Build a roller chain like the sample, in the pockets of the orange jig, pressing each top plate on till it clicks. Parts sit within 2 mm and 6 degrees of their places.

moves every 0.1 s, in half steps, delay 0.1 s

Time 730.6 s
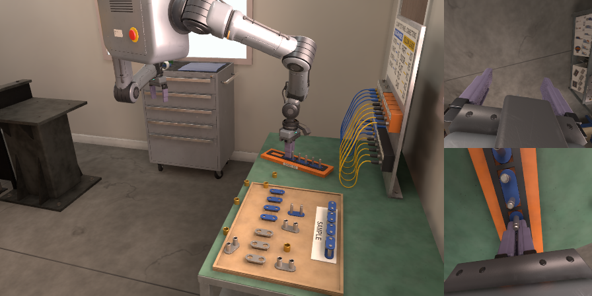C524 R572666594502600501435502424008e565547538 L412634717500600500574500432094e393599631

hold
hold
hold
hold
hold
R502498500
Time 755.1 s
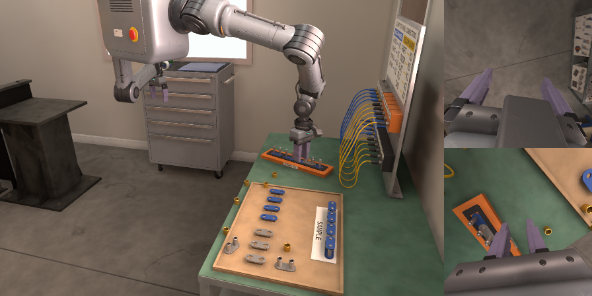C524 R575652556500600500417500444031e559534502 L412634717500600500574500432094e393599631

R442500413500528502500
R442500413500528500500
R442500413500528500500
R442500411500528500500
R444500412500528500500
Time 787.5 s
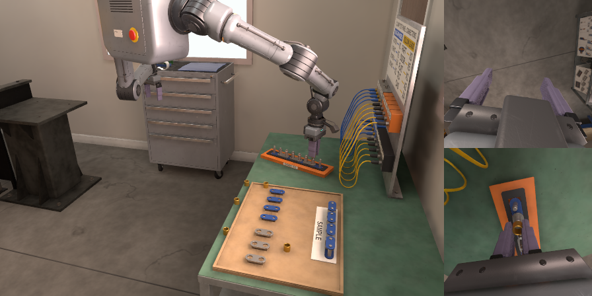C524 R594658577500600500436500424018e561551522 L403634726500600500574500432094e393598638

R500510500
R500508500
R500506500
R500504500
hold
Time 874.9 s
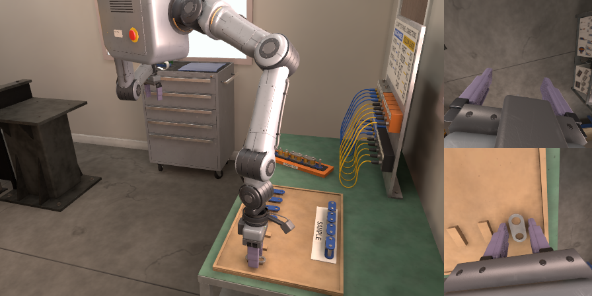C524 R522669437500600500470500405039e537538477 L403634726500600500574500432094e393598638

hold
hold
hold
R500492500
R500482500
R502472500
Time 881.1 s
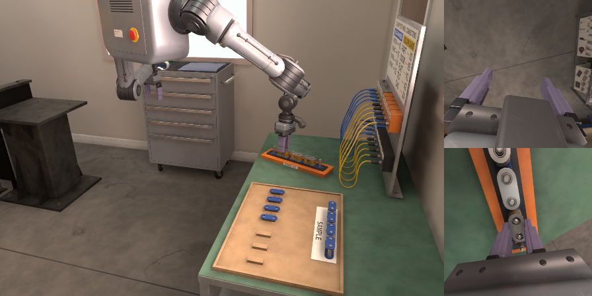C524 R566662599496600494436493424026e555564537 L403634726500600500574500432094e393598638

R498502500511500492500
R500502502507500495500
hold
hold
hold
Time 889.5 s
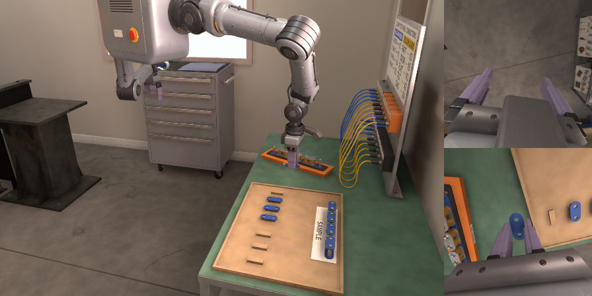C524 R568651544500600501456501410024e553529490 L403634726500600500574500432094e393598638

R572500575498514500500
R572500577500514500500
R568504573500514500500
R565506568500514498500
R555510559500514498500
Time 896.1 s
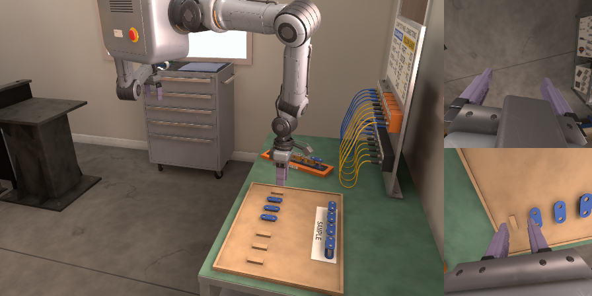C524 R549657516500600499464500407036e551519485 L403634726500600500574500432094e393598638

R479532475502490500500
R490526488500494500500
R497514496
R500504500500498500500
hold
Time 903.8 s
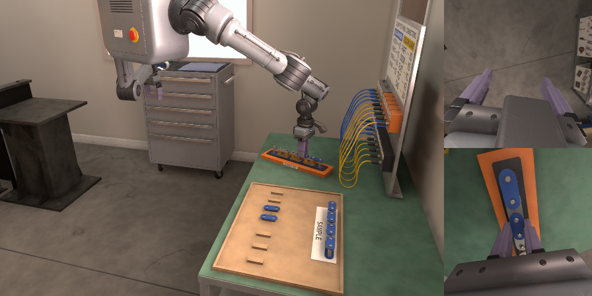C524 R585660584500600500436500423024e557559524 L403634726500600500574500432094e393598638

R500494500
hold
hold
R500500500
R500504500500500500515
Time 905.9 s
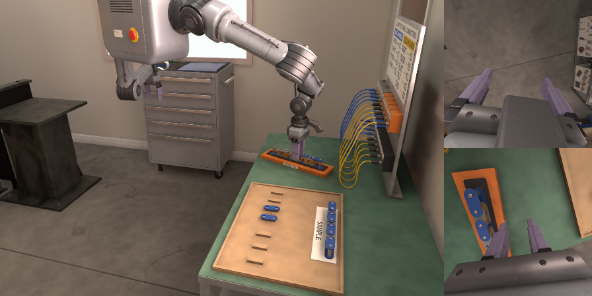C524 R574653563501600500443500418036e555546502 L403634726500600500574500432094e393598638

R454500411500490500500
R456500410500490500500
R456500412502490500500
R454500413502490502500
R454502411500490502500
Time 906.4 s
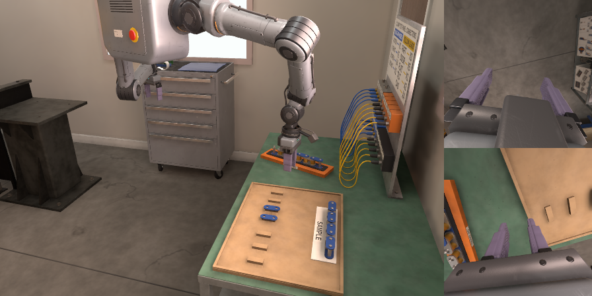C524 R561652538501600500452500412036e552527488 L403634726500600500574500432094e393598638

R456504410500488500500
R456506412500488500500
R456510412500490500500
R457516416500490500500
R460522424500490500500
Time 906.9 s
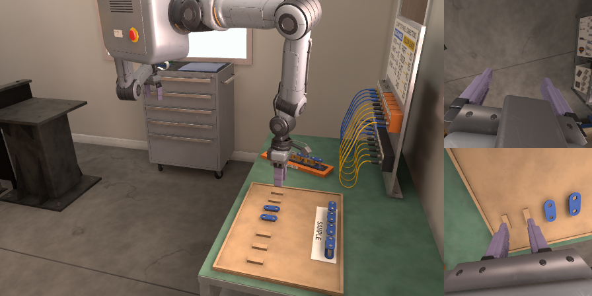C524 R549654513500600500461500408036e551514485 L403634726500600500574500432094e393598638

R469530439500490500500
R478534455500490500500
R488532476500492500500
R496524491
R498514498500498500500
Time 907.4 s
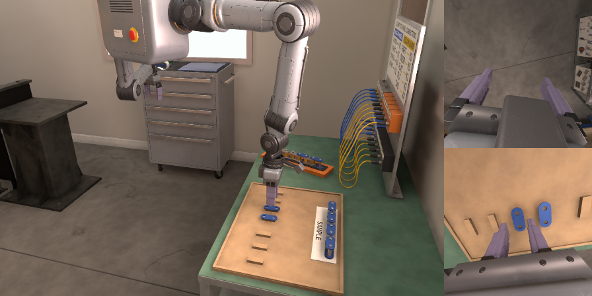C524 R541663498500600500470500405036e550519484 L403634726500600500574500432094e393598638

hold
R500500500
hold
R500502500
R500512500
R500520502
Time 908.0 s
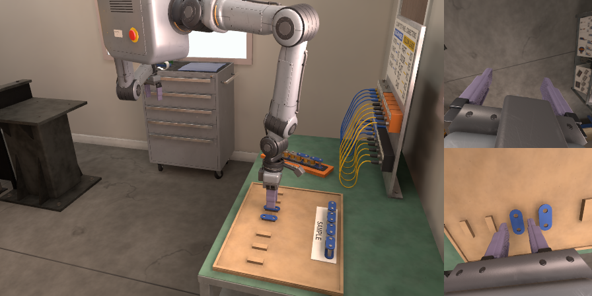C524 R541664498500600500471500404036e549520484 L403634726500600500574500432094e393598638

R500520502
R502516500
R500508500
hold
R500500500500500500464
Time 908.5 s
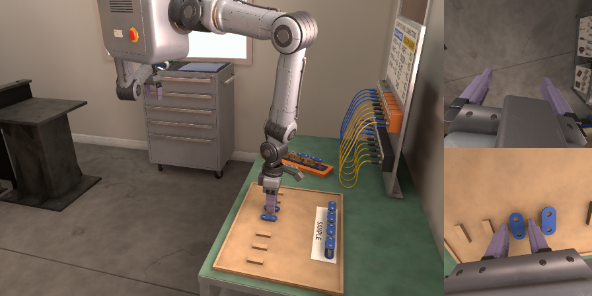C524 R541668498500600500471500404036e549524484 L403634726500600500574500432094e393598638

hold
hold
hold
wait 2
R500498500
R500490500
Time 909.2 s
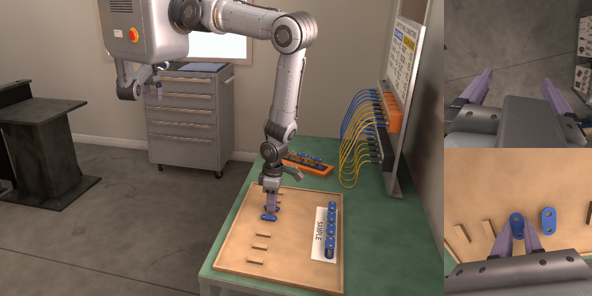C524 R541668498500600500471500404024e549524484 L403634726500600500574500432094e393598638

R500482500
R502472500
R500466500
R500470498
R500478500
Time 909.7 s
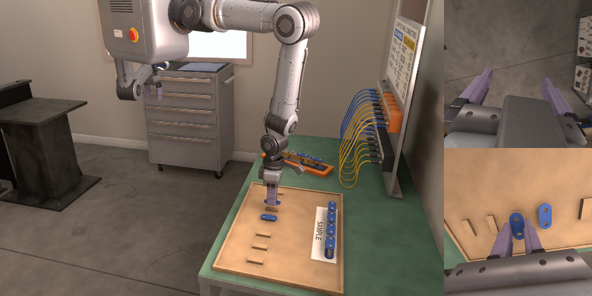C524 R541661498500600500471500404024e550518484 L403634726500600500574500432094e393598638

R498488500
hold
hold
hold
R504484511500502500500
R509468527500506500500
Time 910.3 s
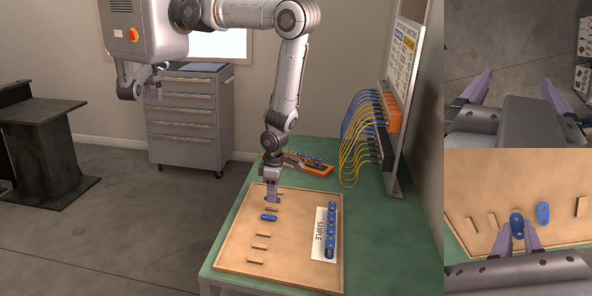C524 R541659498500600500470500405024e550514485 L403634726500600500574500432094e393598638

R520466553500508500500
R526472579500510500500
R529482592500510500500
R531488596500510500500
R532492598500510500500
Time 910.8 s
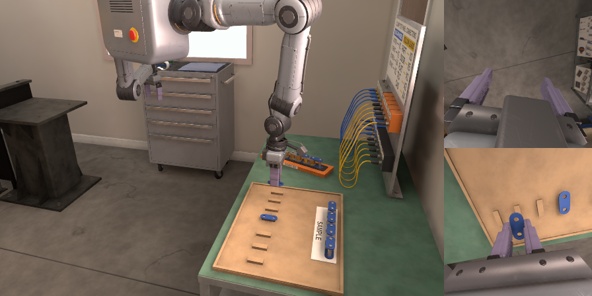C524 R547652517500600500462500407024e551514486 L403634726500600500574500432094e393598638

R533496596500510500500
R531500596500510500500
R532500598500510500500
R532500600500510500500e510576533
R534500598498512500500
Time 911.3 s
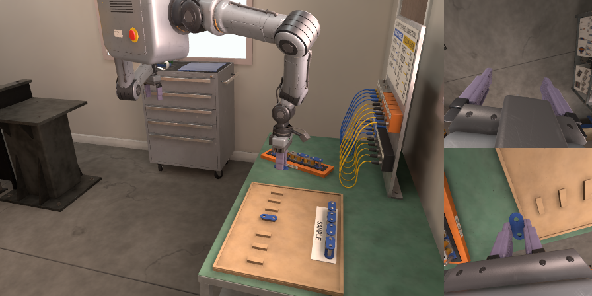C524 R555651542500600501454501411024e552528488 L403634726500600500574500432094e393598638

R534500598498510500500
R529500596500510500500
R531502596500510500500
R532504598500510500500
R531504596500510498500
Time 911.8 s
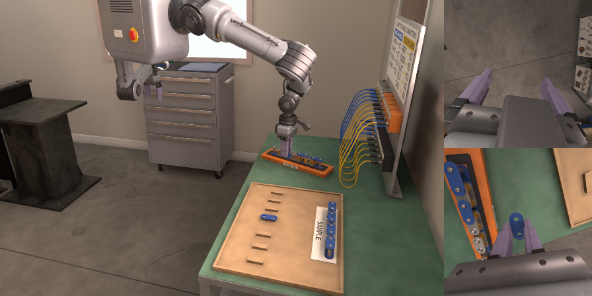C524 R565651572499600500445500417024e555552508 L403634726500600500574500432094e393598638

R528506588500510498500
R523510575500510500500
R519512560500510500500
R513514540500508500500
R508516523500506500500
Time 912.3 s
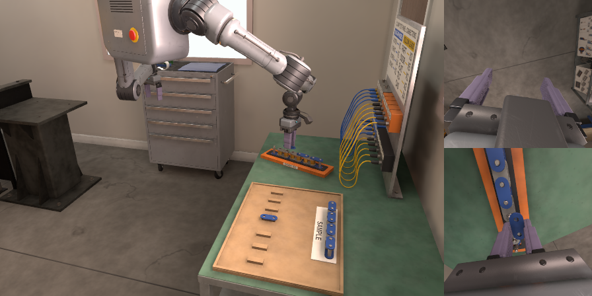C524 R572653593500600500437500422024e556561526 L403634726500600500574500432094e393598638

hold
hold
hold
R500500500
hold
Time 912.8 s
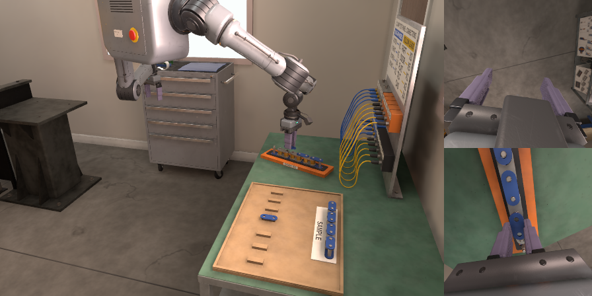C524 R573655594500600500435500424024e556561528 L403634726500600500574500432094e393598638

R500504500
R500508500
R500510500
R500512500
R500512500
R500510500
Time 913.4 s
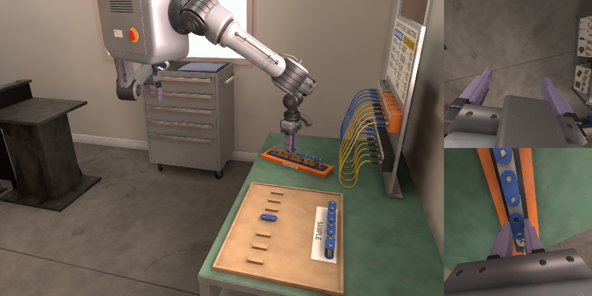C524 R573658594500600500436499424024e555562528 L403634726500600500574500432094e393598638

R500508500
R500506500
hold
R500500502
hold
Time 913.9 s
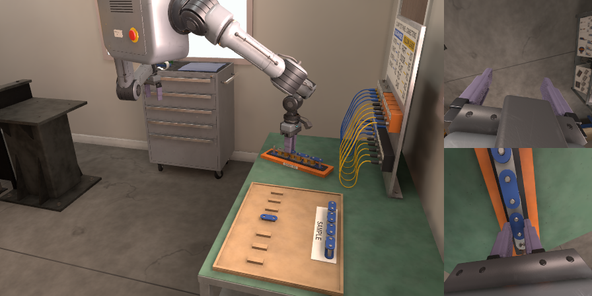C524 R573659594500600500436499424024e555563529 L403634726500600500574500432094e393598638

hold
R500502500
R500506500
R500510500
R500512500
R500512500
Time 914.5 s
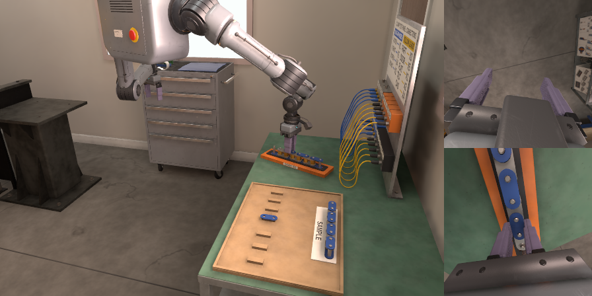C524 R573660595500600500436499424024e555563529 L403634726500600500574500432094e393598638

R500514500
hold
R500514500502500498500
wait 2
R500508500
R500502500
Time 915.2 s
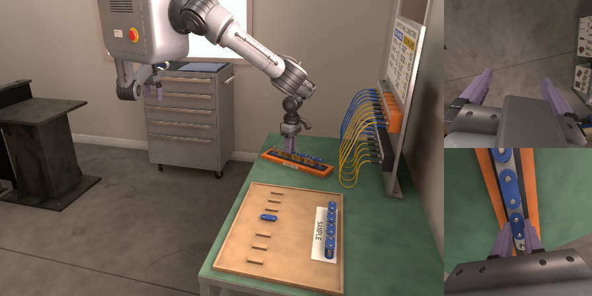C524 R573660595500600500436500423024e555563529 L403634726500600500574500432094e393598638

R500498500
R500494500
hold
hold
hold
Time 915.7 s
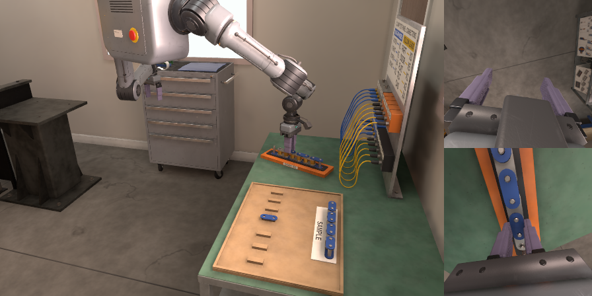C524 R573660594500600500436500424024e555563528 L403634726500600500574500432094e393598638

R500500502
R500504502500500500515
R500502502500500500512
R500502500
hold
R500500498
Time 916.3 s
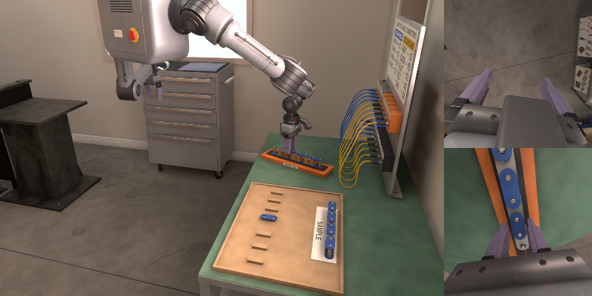C524 R573660595500600500436500424039e555563529 L403634726500600500574500432094e393598638

R500490498
R500480498
R495474485500498500500
R489474463500494500500
R480480434498492500500
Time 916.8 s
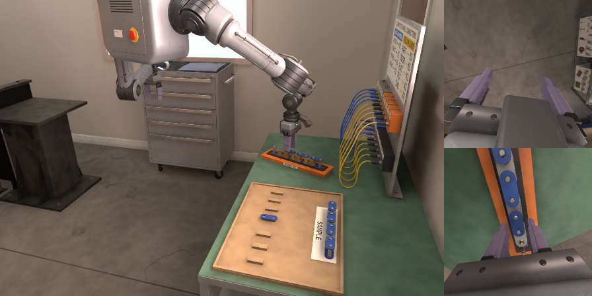C524 R572656593501600500436501423036e556562526 L403634726500600500574500432094e393598638

R472486413498492500500
R469492404500492502500
R468496400500490502500
R468496400500490500500
R466498400500490500500
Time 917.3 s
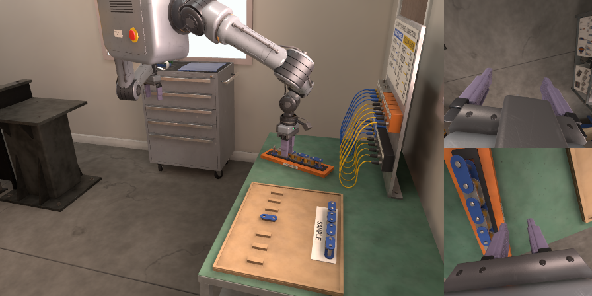C524 R565653570500600500443500418036e554551505 L403634726500600500574500432094e393598638

R466500400500490500500
R468500400500492500500
R468500400500492502500
R468500400502490502500
R466500400502490500500
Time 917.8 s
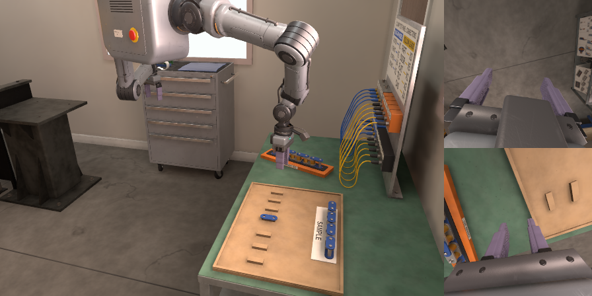C524 R555652539500600500451500413036e552526487 L403634726500600500574500432094e393598638

R468500398500492500500
R468502398500492500500
R468502400500490500500
R468504400500490500500
R468510402500490500500
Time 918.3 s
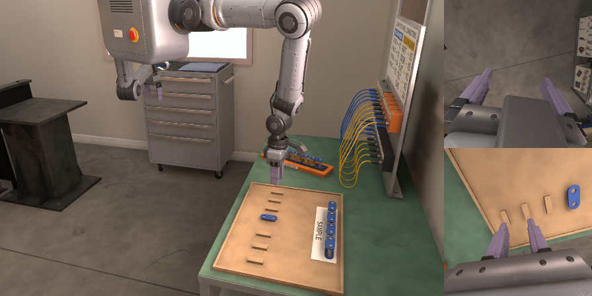C524 R546653514500600500458500409036e551513485 L403634726500600500574500432094e393598638

R469516404500490500500
R472522410500492500500
R477530427500492500500
R482536446500492500500
R489534472500492500500
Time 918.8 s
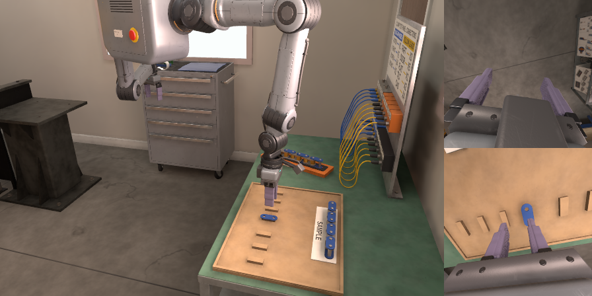C524 R538659488500600500467500405036e550515484 L403634726500600500574500432094e393598638

R494526487
R499516496500498500500
hold
hold
hold
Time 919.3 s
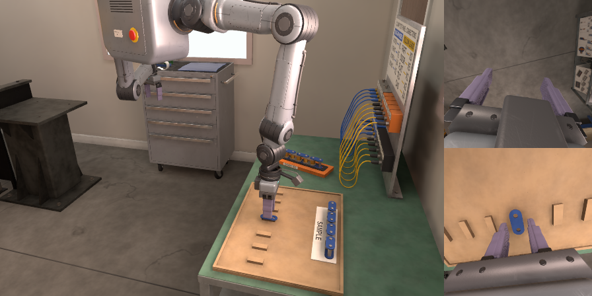C524 R537664484500600500471500404036e549519483 L403634726500600500574500432094e393598638

R500510502
R501520504
R501520504
R502514500
R500508500
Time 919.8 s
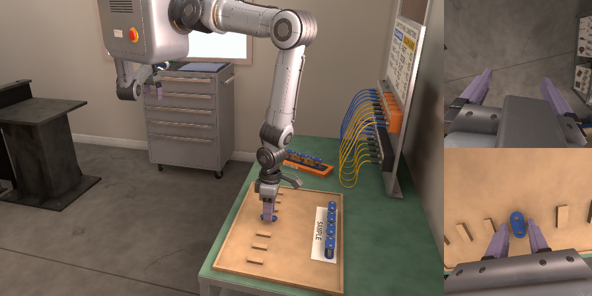C524 R537668485500600500470500404036e548523483 L403634726500600500574500432094e393598638

hold
hold
R500498498500500500464
hold
hold
hold
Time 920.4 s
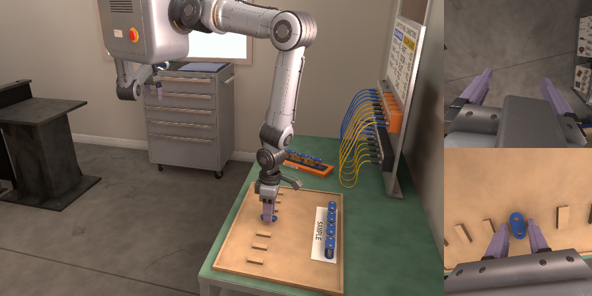C524 R537668485500600500470500404028e548523483 L403634726500600500574500432094e393598638

hold
hold
hold
R500492500
R500482500
R500472500
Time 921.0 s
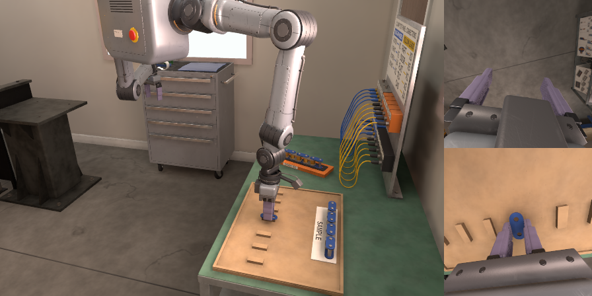C524 R537667485500600500470500404024e548522483 L403634726500600500574500432094e393598638

R500466500
R500470500
R502478500
R500488500
hold
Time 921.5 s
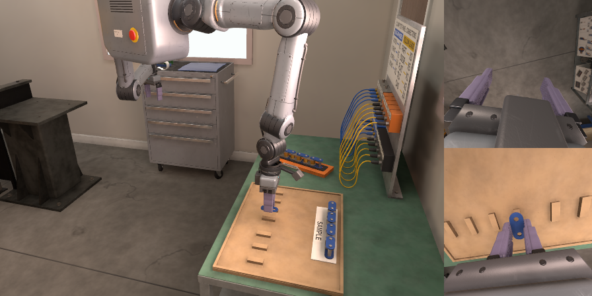C524 R537659485500600500470500404024e550515484 L403634726500600500574500432094e393598638

hold
hold
R502482514500502500500
R506466532500506500500
R515466560500508500500
R518474588500508500500
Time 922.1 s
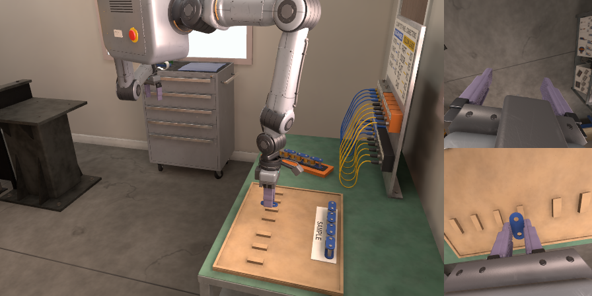C524 R537655488500600500468500405024e550511485 L403634726500600500574500432094e393598638

R518482602500508500500
R521488606500510500500
R521494608500510500500
R521498608500508500500
R521498608500508500500
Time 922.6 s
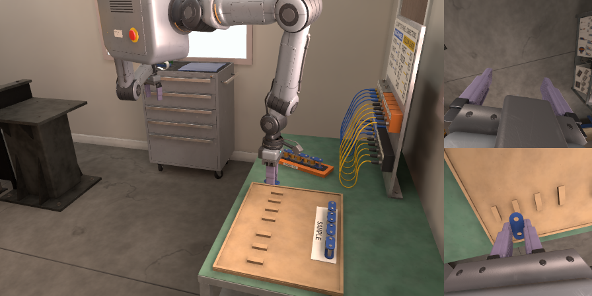C524 R543651516500600500460500408024e551511486 L403634726500600500574500432094e393598638

R521500608500510500500
R521500608500510500500
R521500606500510500500
R521500606500508500500e507586537
R519500606498508500500e509588553
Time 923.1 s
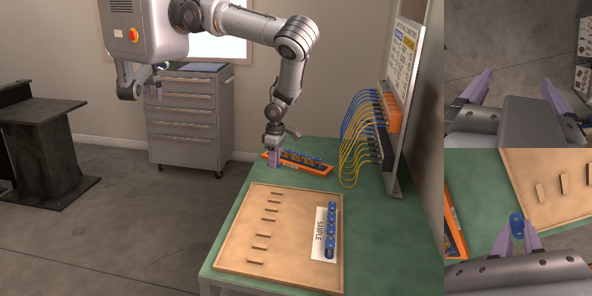C524 R549651546500600500452501412024e552531489 L403634726500600500574500432094e393598638

R521500608498510500500
R521502608500510500500
R521502606500508500500
R521502606500508500500
R519504606500510498500
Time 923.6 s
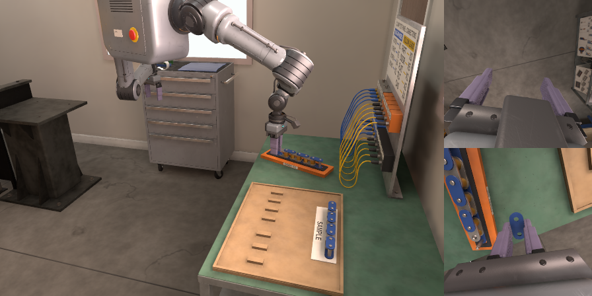C524 R555651576500600500445500417024e554554507 L403634726500600500574500432094e393598638

R518506600500510500500e513530597
R515510587500510500500e515510587
R517510570500508498500e513500573
R508514547500506500500e505502550
R505516526500506500500e499506527
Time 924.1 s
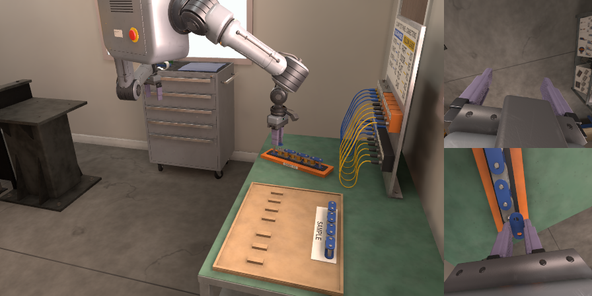C524 R560653603500600500437500422024e557562534 L403634726500600500574500432094e393598638

R502510510
hold
hold
hold
R500504500
